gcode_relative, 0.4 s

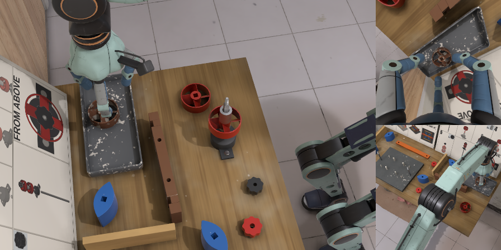R 627 -71 942, 0 0 -100, 92 39 0, 63, tips 0 -40 146, 34 20 147, -34 19 146. Base. Camera 590 464 1684, -10 -50 -86, -97 22 -1

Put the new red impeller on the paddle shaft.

G91 G1 X-34.9 Y0.9 Z21.8 A0.2 B0.1 C15.7 S63.2
